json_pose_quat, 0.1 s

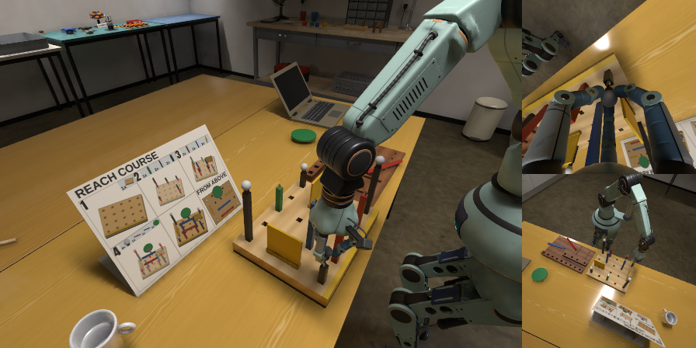R 299 431 871, -1 1 -100, 89 47 0, 18, tips 0 -16 146, 14 9 146, -15 8 146. Base. Camera 182 848 1373, 47 -67 -58, -82 -57 -1
{"arm": {"position": [0.299, 0.431, 0.871], "rotation": [0.008, -0.517, -0.856, -0.003], "gripper": 0.018, "thumb": [0.000, -0.016, 0.146], "index": [0.014, 0.009, 0.146], "middle": [-0.015, 0.008, 0.146]}, "base": [0.000, 0.000, 0.000]}

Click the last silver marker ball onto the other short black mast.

{"arm": {"position": [0.299, 0.431, 0.870], "rotation": [0.004, -0.517, -0.856, -0.002], "gripper": 0.003, "thumb": [0.000, -0.007, 0.141], "index": [0.000, 0.001, 0.138], "middle": [-0.001, 0.001, 0.138]}}
